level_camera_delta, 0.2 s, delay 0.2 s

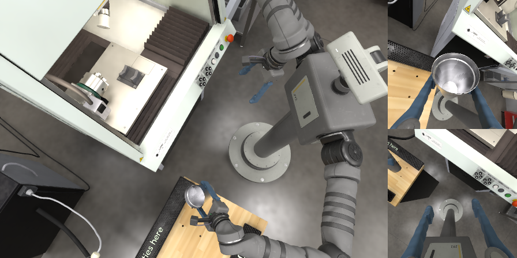R 195 802 401, -26 96 -4, -28 -4 96, 102. L 19 990 22, -36 74 56, 38 -44 82, 74. Camera 1220, -1 96 28, 100 1 0

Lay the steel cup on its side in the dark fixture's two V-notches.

R469534468494497532500 L490466607517507471490
